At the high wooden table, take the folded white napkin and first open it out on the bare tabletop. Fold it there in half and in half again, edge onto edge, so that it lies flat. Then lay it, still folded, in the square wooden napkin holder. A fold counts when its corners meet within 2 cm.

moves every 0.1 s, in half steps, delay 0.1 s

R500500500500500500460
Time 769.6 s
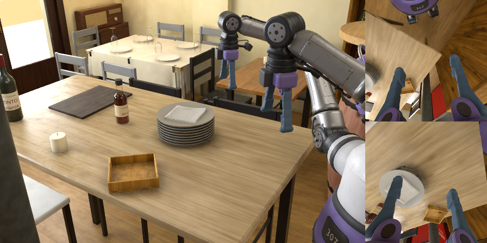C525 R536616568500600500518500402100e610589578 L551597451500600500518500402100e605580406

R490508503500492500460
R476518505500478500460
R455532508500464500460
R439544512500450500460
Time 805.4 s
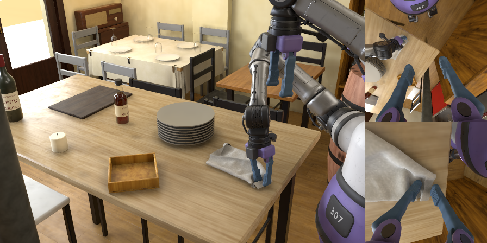C525 R557673494510598485556482419023e570587573 L552577451500600500518500402053e605560406

L498500501500500500474
hold
hold
L498500501
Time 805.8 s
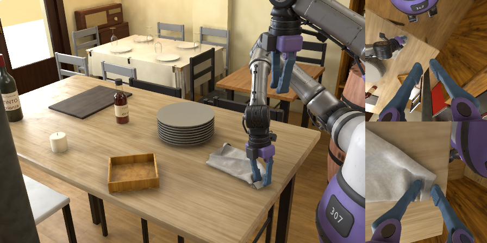C525 R557673494510598485556482419023e570587573 L552577451500600500518500402017e605560406

hold
R499504503 L498506501
R499494503 L495528498500496500500
R499480503 L490554494500492500500
R495462504 L487582486500488500500e506494457
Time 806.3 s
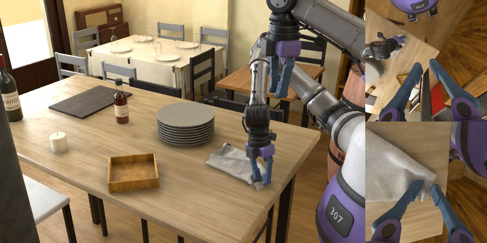C525 R557672494510598485556482419024e570587574 L551581451500600500521500402017e605560404

R490452507500504500500 L488602488500484500500e507496459
R480462514505518502500 L490606503500484500500
R468476525510534502500 L492604520500484500500e477514480
R453486536512546501500 L492604535500482500500e471516496
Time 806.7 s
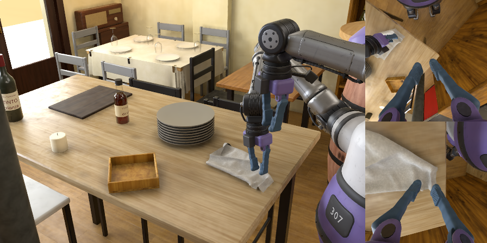C525 R553663497508599487548485413024e575585576 L548604450500600500532500405017e606560396

R443490543512554503500 L494606543500482500500e474514515
R442490546515558504500 L496604546500484500500e477512527
R442490546515558504500e503496496 L499604547503484501500e477514536
R443494543512558503500e495508504 L499600554503484501500e477518544
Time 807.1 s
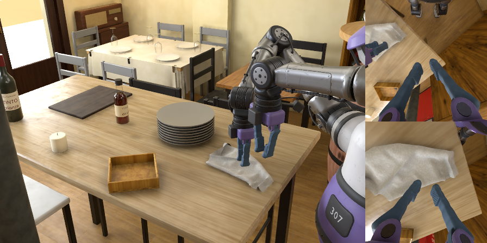C525 R541661507502600495508495400024e578582576 L547627460500600499544499410017e599563398

R446500540508558503500e495504498 L502594564500486500500
R445506538505558502500e495498494 L507586574500486500500e464534553
R448508534503558501500 L512578581501488502500e458542551
R449508532500558500500e487512502 L511578582501488502500e450554549
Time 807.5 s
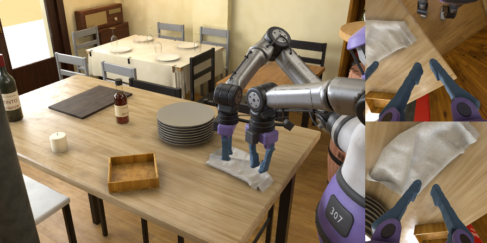C525 R529661516500600500463500407024e577583576 L549648475500600499554499416017e593569410

R452508530500556500500e486520507 L510574580500488500500e444566540
R461510525501544502500e490514503 L507560565502492499500e452564530
R473506518501530502500 L506540544503494501500e465550519
R487500506500514500500 L505518520e483526506
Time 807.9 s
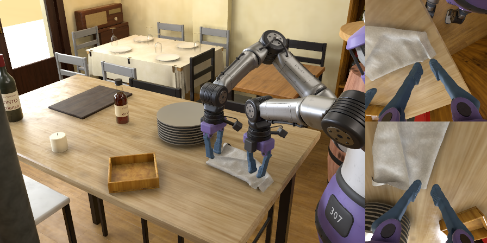C525 R519663522500600500432500427024e574586576 L551663490501600499560499420017e582582420

R498498501500504500500
R500500500
hold
R500506500 L499504498500496500500
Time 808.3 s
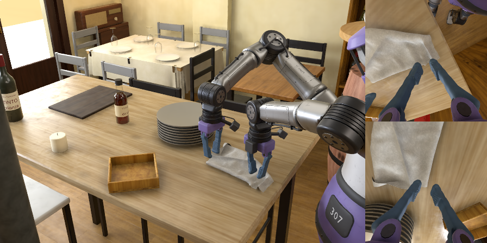C525 R518663522501600499429500430024e574586576 L551664492500600500561500421017e580585421

R502522499 L505520496500484500500
R503538501500498500500 L511536490500474500500e493506495
R501544502500496500500 L513540489500470500500e486514489
R500542500 L511538490500472500500e483518488
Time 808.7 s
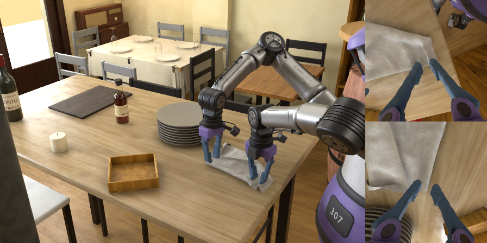C525 R519669522500600499429500429024e573587576 L553669490500600500571500430017e579586420

R500528500 L506526495500484500500e486516494
R501514502 L504514498e489514496
R500508500 L501508502
R500506500 L500506500
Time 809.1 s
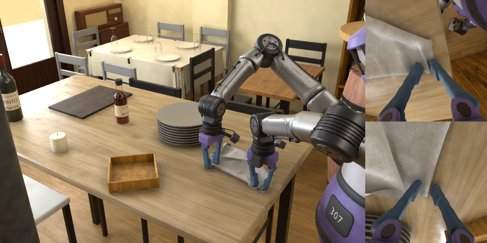C525 R519674523500600500430500429023e571589576 L554674490500600500578500438017e576589418

hold
hold
R500506500500500500477 L500506500500500500491
L500506500500500500491
L500504500499500498491
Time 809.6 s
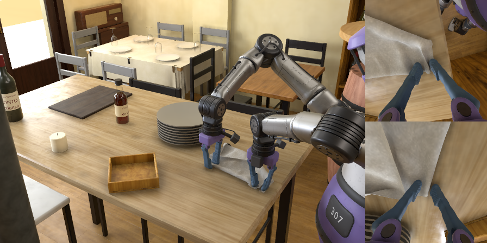C525 R519674522500600500430500429014e570589575 L554674490500600500578500438013e576590418

L498502501500500500495
hold
hold
R500504500 L500504500
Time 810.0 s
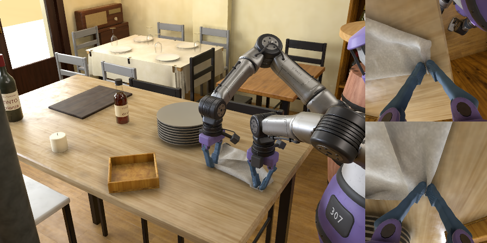C525 R519674522500600500430500429002e570589576 L554674490500600500578500438002e576590418

hold
hold
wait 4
R496492495 L496494497503500501500
R488478488 L493484495505500502500
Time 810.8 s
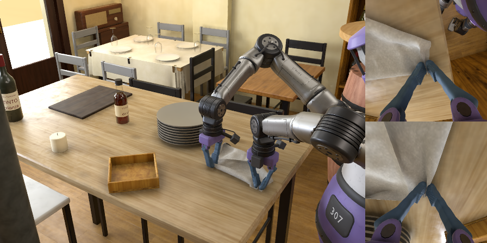C525 R519674522500600500430500429002e570589576 L554674490500600500578501438002e576590418

R481458478e491500491 L490472489508500503500
R478446473e488502488 L489464486512500506500
R475442472e487496482 L487460486512500507500
R473444471e481500480 L484462486512500507500
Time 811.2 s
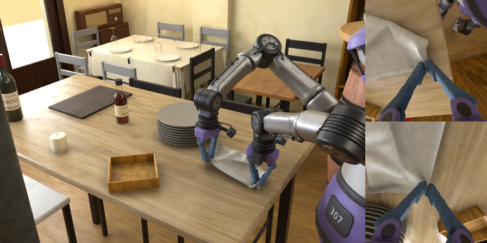C525 R514665518500600500430500429002e569588573 L552668487496600508578508438002e577587412

R468450467e478500473 L481466480508500503500
R466460463e474502466 L480472477
R471470467e475508472 L483480479
R477482476e481506478 L488486484
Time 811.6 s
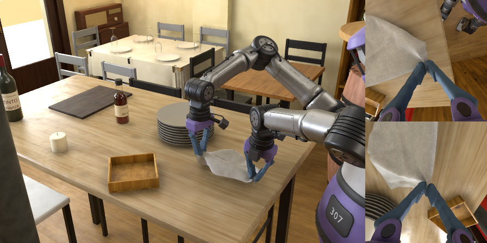C525 R507654510501600500430500429002e564588567 L548661483494599513578512439002e578584404

R488492488 L492492493
R496498497 L496498497
hold
hold
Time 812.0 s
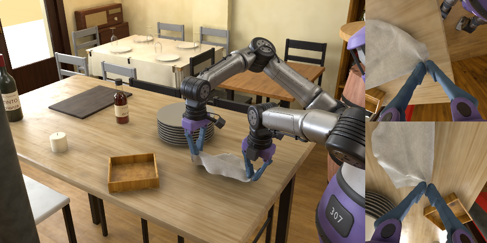C525 R505652508500600500430500429002e561589564 L546659481494599512578512439002e578583402

hold
hold
hold
hold
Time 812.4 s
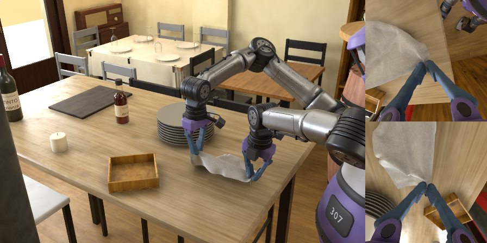C525 R505652508500600500430500429002e561589564 L546659481494599512578512439002e578583402

hold
hold
hold
hold
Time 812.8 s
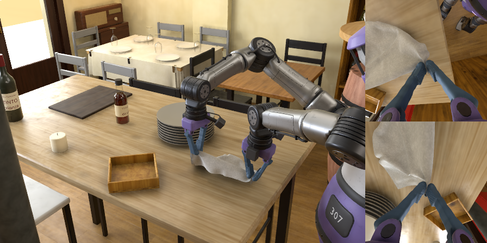C525 R505652508500600500430500429002e561589564 L546659481494599512578512439002e578583402

hold
hold
hold
hold
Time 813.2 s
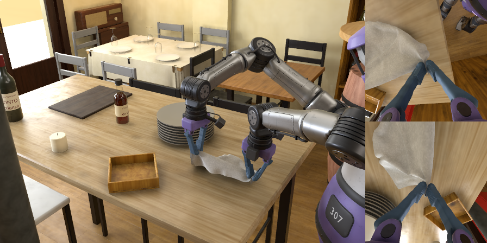C525 R505652508500600500430500429002e561589564 L546659481494599512578512439002e578583402

hold
hold
hold
hold
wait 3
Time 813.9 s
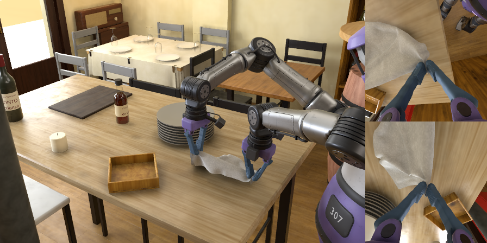C525 R505652508500600500430500429002e561589564 L546659481494599512578512439002e578583402

hold
hold
hold
hold
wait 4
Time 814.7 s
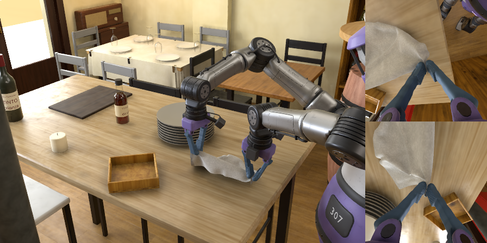C525 R505652508500600500430500429002e561589564 L546659481494599512578512439002e578583402

hold
hold
hold
hold
hold
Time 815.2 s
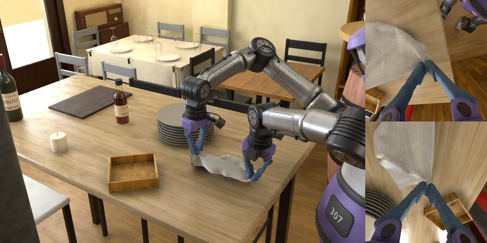C525 R505652508500600500430500429002e561589564 L546659481494599512578512439002e578583402

hold
hold
hold
hold
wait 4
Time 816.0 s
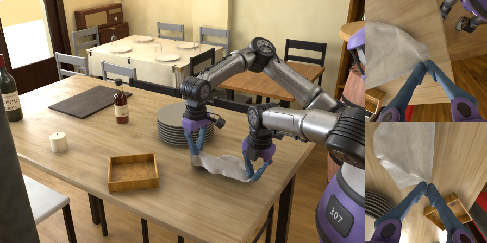C525 R505652508500600500430500429002e561589564 L546659481494599512578512439002e578583402

hold
hold
hold
hold
hold
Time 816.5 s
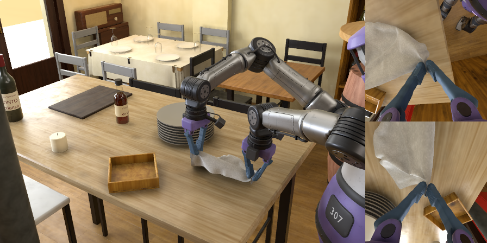C525 R505652508500600500430500429002e561589564 L546659481494599512578512439002e578583402

hold
hold
hold
hold
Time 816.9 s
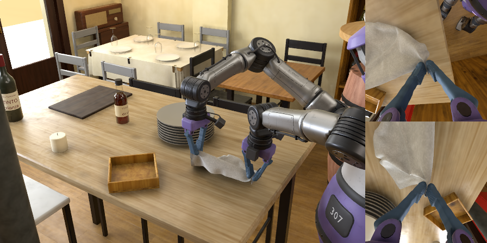C525 R505652508500600500430500429002e561589564 L546659481494599512578512439002e578583402

hold
hold
hold
hold
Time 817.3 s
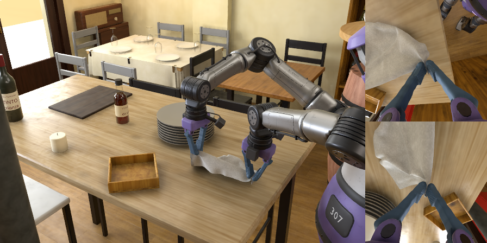C525 R505652508500600500430500429002e561589564 L546659481494599512578512439002e578583402

hold
hold
hold
hold
hold
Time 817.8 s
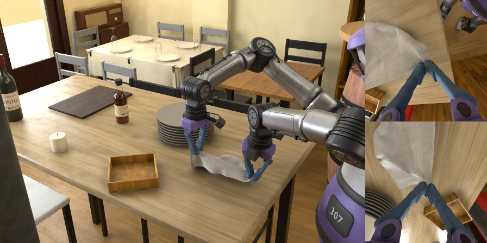C525 R505652508500600500430500429002e561589564 L546659481494599512578512439002e578583402

hold
hold
hold
hold
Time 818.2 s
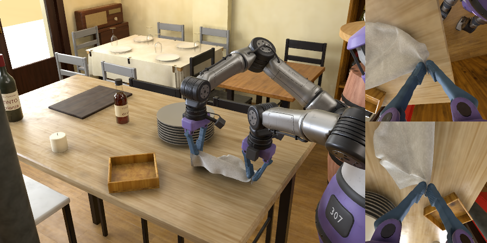C525 R505652508500600500430500429002e561589564 L546659481494599512578512439002e578583402

hold
hold
hold
hold
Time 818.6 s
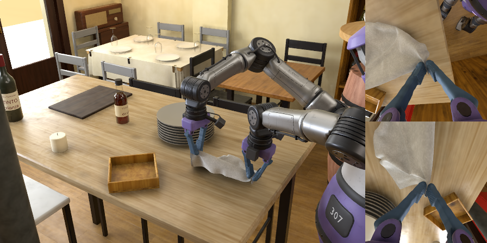C525 R505652508500600500430500429002e561589564 L546659481494599512578512439002e578583402

hold
hold
hold
hold
hold
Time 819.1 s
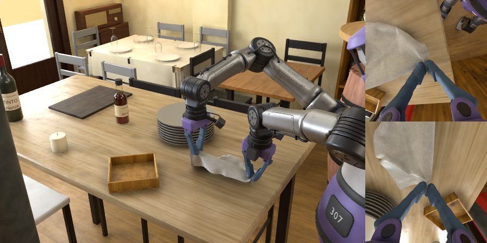C525 R505652508500600500430500429002e561589564 L546659481494599512578512439002e578583402

hold
hold
hold
hold
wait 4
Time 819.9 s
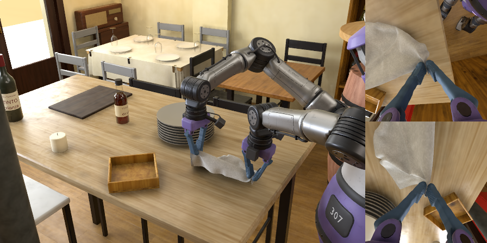C525 R505652508500600500430500429002e561589564 L546659481494599512578512439002e578583402

hold
hold
hold
hold
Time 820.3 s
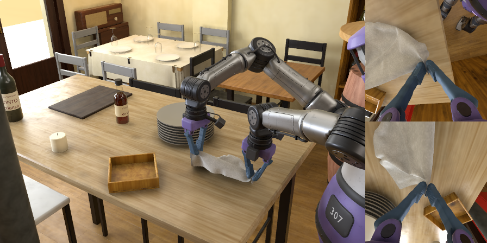C525 R505652508500600500430500429002e561589564 L546659481494599512578512439002e578583402

hold
hold
R500506500495500504500 L500504500
R499512498489500510500 L500508500
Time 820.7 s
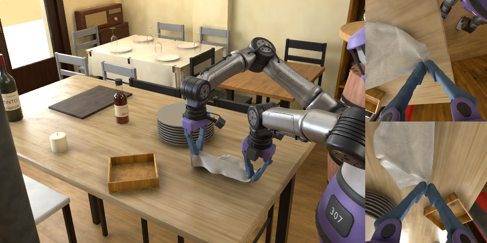C525 R505652508500600500430500429002e561589564 L546659481494599512578512439002e578583402

R499518498483500515500 L503512501
R497522499479500521500 L502514499
R499524498476500523500 L502514499
R504524503477500520500 L503516501
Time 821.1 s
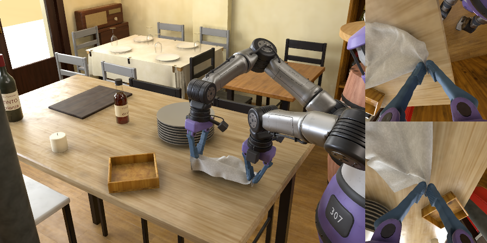C525 R505656508489599489431484429002e565592572 L546662481494599512578512439002e577584402

R516528519 L508522507
R528534535500500500500 L512526512
R534536542509500491500 L515526513497502499500
R534536543516500483500 L516524514492500497500
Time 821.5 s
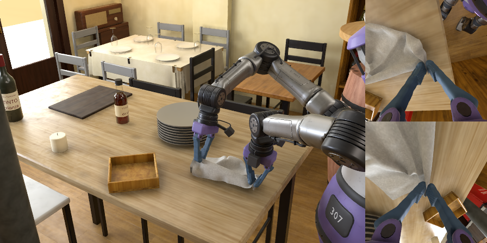C525 R508663512480596479433471432002e571597583 L548666482494599512578512439002e576585404

R533538544523500478500 L515522517488500494500
R531538541523500478500 L515522517486500494500
R526530532518500482500 L511520514488500494500
R518522523514500489500 L509514509491500495500
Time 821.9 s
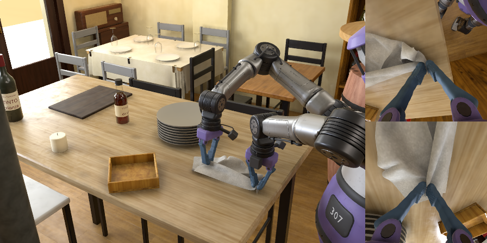C525 R515671521494600493430491429002e571598583 L552672486498600504578504438002e576588412

R510512511508500494500 L504506505
hold
hold
hold
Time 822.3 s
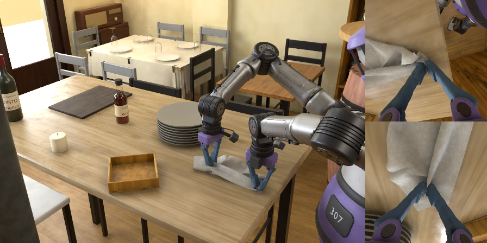C525 R518674524500600499430500429002e570597582 L553673487500600500578500438002e576590416

hold
R500500500502500499515
hold
R500500500500500500500
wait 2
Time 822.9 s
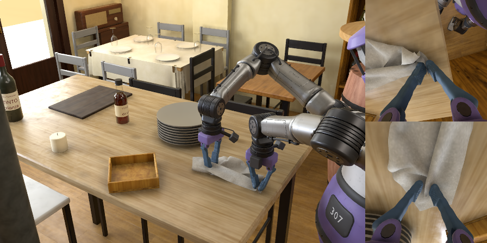C525 R518674524500600500430500429017e570597581 L553673487500600500578500438002e576590416

hold
R500500500
R500486500
R498470496e503498501
R491458482
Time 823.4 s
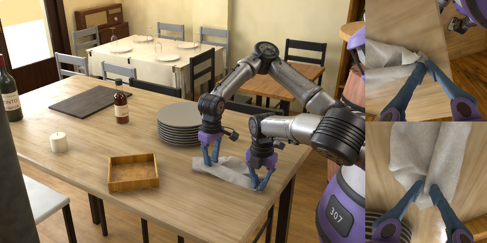C525 R518672524500600500430500429017e570597581 L553673487500600500578500438002e576590416

R487456469
R484468463
R487484469
R493496481
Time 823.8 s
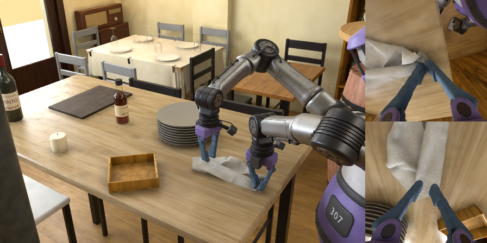C525 R515664517500600500430500429017e568593577 L553673487500600500578500438002e576590416

hold
hold
hold
hold
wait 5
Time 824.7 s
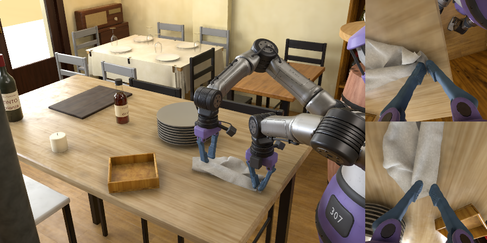C525 R515664516500600500430500429017e567593575 L553673487500600500578500438002e576590416

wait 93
R500500500500496500500
R500500500500480500500
R501502502500460500500
R501504502500440500500 L498500501
R500504500500428500500
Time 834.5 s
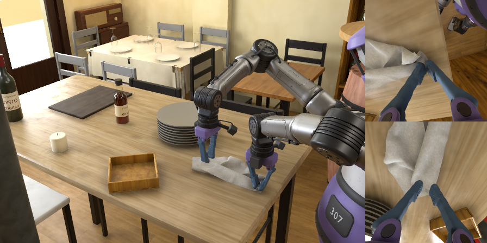C525 R515664516500600500442500418017e566593575 L553673487500600500578500438002e576590416

R500504500500424500500 L498502501
R501504502500422500500e495520509
R501504502500420500500 L498500501
R501506502500422500500
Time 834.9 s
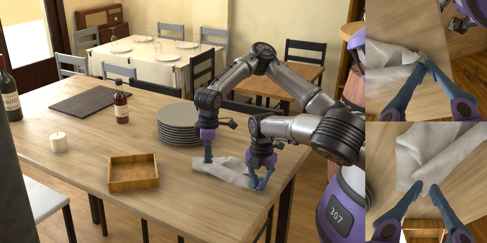C525 R515665516500600500497500400017e566597577 L552674487500600500578500438002e575590416

R500506500500422500500 L498500501
R500506500500422500500 L498500501
R501508502500424500500 L498500501
R501512502500432500500e498502501 L496500502
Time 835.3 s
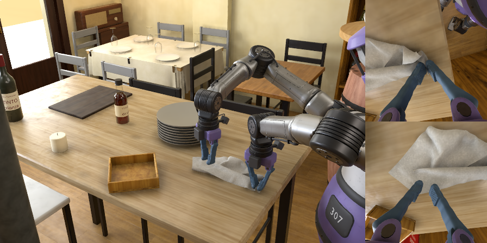C525 R515666516500600500554500416017e565600578 L552674488500600500578500438002e575590416

R500528500500460500500e496500497 L496500502
R500542500500488500500 L496500502
R500534500500498500500
R500518500
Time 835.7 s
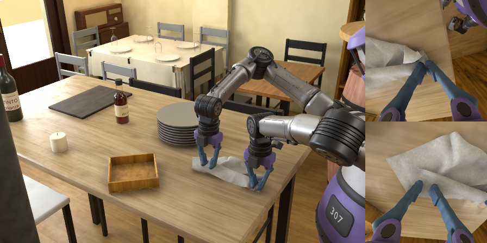C525 R515672516500600500578500438017e564601578 L551674488500600500578500438002e575591417

R500508500
R500508500
R500508500
hold
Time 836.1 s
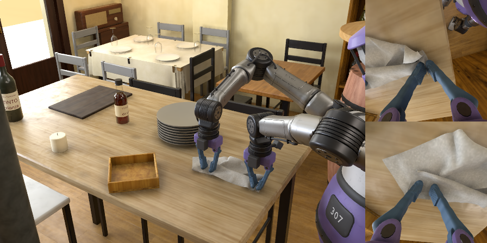C525 R515674516500600500579500438016e564601578 L551673488500600500578500438002e575591417

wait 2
R500506500500500500492
R500506500500500500492
R500504500500502500492
R500502500500502500495
hold
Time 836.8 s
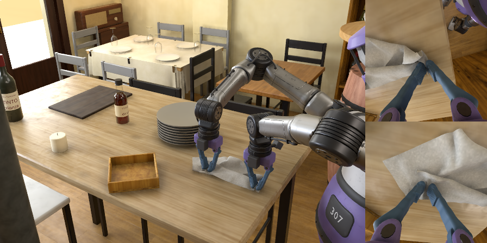C525 R515674516500600500578500438007e564601578 L551674488500600500578500438002e575591417

R500504500
hold
hold
hold
